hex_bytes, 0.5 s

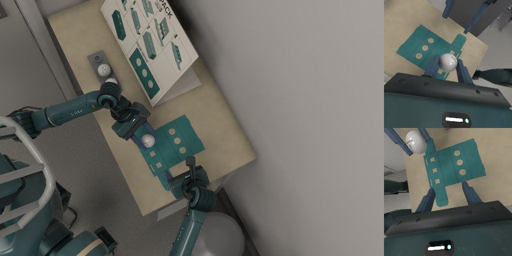R 73 1398 290, -28 78 56, 90 1 44, 65. L -24 1380 376, 53 73 -42, -62 -1 -78, 41. Base. Camera 1478, 8 95 29, 100 -8 0

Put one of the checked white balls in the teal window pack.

6249D16147AE8498673008AF8DDA4177F80B897ADD800800800
